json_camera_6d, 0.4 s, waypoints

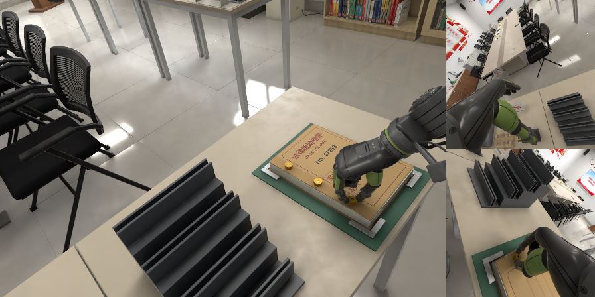R 259 98 612, 16 74 66, -97 0 24, 4, tips 13 33 124, 18 59 125, 7 45 69, -10 41 62, -21 40 57. L -145 -108 197, 16 73 66, 83 26 -49, 96, tips 15 12 123, 21 -106 124, 4 -106 125, -13 -107 122, -28 -104 102. Camera 567, -16 -73 -66
{"right": {"position": [0.259, 0.098, 0.612], "rotation": [-0.179, 0.677, -0.714, -0.971, -0.005, 0.239], "gripper": 0.004, "thumb": [0.013, 0.033, 0.124], "index": [0.018, 0.059, 0.125], "middle": [0.007, 0.045, 0.069], "ring": [-0.010, 0.041, 0.062], "little": [-0.021, 0.040, 0.057]}, "left": {"position": [-0.145, -0.108, 0.197], "rotation": [0.530, -0.629, 0.569, 0.832, 0.255, -0.493], "gripper": 0.096, "thumb": [0.015, 0.012, 0.123], "index": [0.021, -0.106, 0.124], "middle": [0.004, -0.106, 0.125], "ring": [-0.013, -0.107, 0.122], "little": [-0.028, -0.104, 0.102]}}

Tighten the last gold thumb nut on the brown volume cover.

{"right": {"position": [0.259, 0.098, 0.612], "rotation": [-0.179, 0.677, -0.714, -0.971, -0.005, 0.239], "gripper": 0.010, "thumb": [0.017, 0.029, 0.124], "index": [0.015, 0.064, 0.126], "middle": [0.007, 0.045, 0.068], "ring": [-0.010, 0.041, 0.061], "little": [-0.021, 0.040, 0.057]}, "left": {"position": [-0.145, -0.108, 0.197], "rotation": [0.530, -0.630, 0.568, 0.832, 0.256, -0.492], "gripper": 0.096, "thumb": [0.015, 0.012, 0.123], "index": [0.021, -0.106, 0.124], "middle": [0.004, -0.106, 0.125], "ring": [-0.013, -0.107, 0.122], "little": [-0.028, -0.104, 0.102]}}
